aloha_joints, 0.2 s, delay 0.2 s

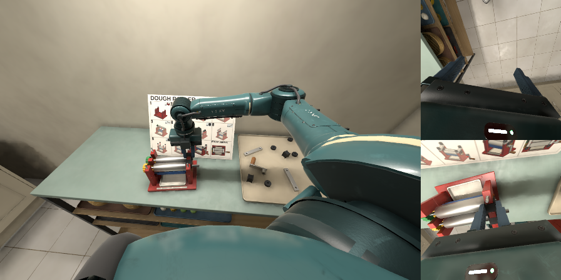R joints 81 39 -90 99 -98 85 88, 467 -162 128, 0 0 -100, -47 -88 0, 22. L joints 97 102 -84 129 -83 101 -123, 275 419 253, 0 0 -100, -50 87 0, 110. Torso joints 450. Base. Head -31 43. Camera 100 -43 562, 62 -38 -69, -52 -86 0
[1.698, 1.786, -1.469, 2.249, -1.449, 1.760, -2.144, 1.00, 1.407, 0.686, -1.571, 1.720, -1.712, 1.488, 1.530, 0.20, 0.450, 0.000, 0.000, 0.000, -0.542, 0.755]

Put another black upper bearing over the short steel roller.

[1.699, 1.786, -1.469, 2.249, -1.448, 1.761, -2.143, 1.00, 1.407, 0.686, -1.571, 1.719, -1.712, 1.488, 1.529, 0.34, 0.450, 0.000, 0.000, 0.000, -0.541, 0.755]
